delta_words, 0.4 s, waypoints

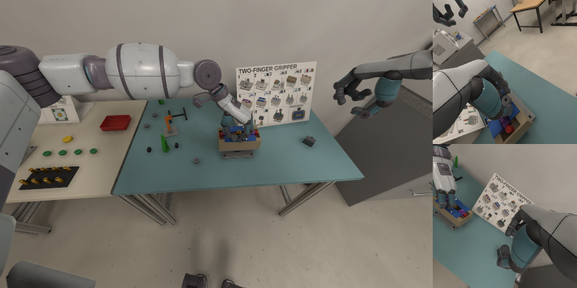R 382 261 347, 0 100 0, -26 0 97, 13, tips 24 34 133, 26 82 135, 9 54 93. L 75 428 395, 0 100 -1, -97 0 24, 27, tips 22 -34 153, 34 -81 154, 9 -81 154. Base. Head 11 51. Camera 561, 0 77 63, 100 0 0

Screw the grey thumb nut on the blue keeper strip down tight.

R right 0 tipaway 0 open 1t500500500i499501500m500500500 L down 1 near 1 ccw 30 open 1t499500500i500500500m500499500
